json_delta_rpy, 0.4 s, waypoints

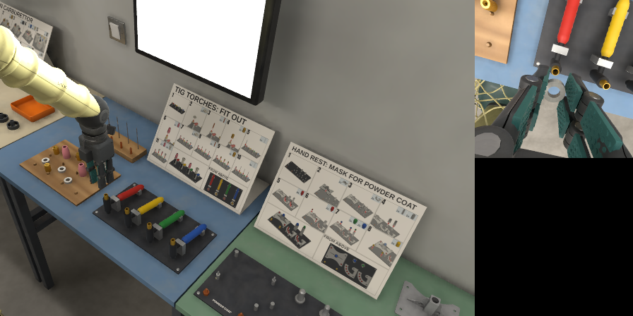R 560 -247 169, 0 0 -100, 0 -100 0, 22. Base. Camera 21 -1010 1026, 66 39 -64, 57 -81 10

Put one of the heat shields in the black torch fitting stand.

{"arm": {"position": {"x": 3.9, "y": -2.1, "z": -36.0}, "rotation": {"roll": -0.1, "pitch": 0.0, "yaw": 0.0}, "grip": 0.17}, "base": {"forward": 0.6, "left": 0.0, "turn_left": 0.0}}
